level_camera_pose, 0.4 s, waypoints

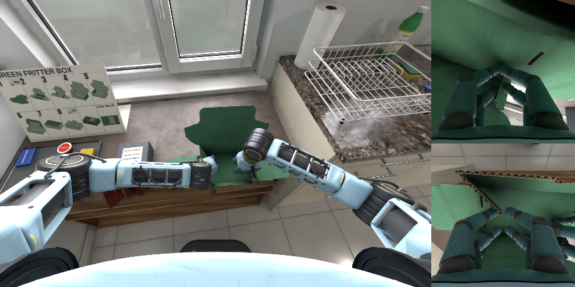R 112 606 298, -2 98 18, -99 0 -15, 10, tips 18 -15 130, 19 11 129, -19 11 129, -19 -11 129. L -33 636 327, 5 81 58, -92 27 -29, 0, tips 17 0 128, 19 -9 130, -19 -7 132, -19 6 129. Base. Head 0 56. Camera 1399, 0 83 56, 100 0 0
R528652325498598518401500485010t500500500i500500500m500500500r500500500 L492659332505581558408527471000t500500500i500500500m500500500r500500500 B500500500 E500500

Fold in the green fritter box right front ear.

R540638326497597522401500486023t500495502i500508502m500508502r500493502 L492663331504582557408524471000t501483490i500534478m500534475r500470480
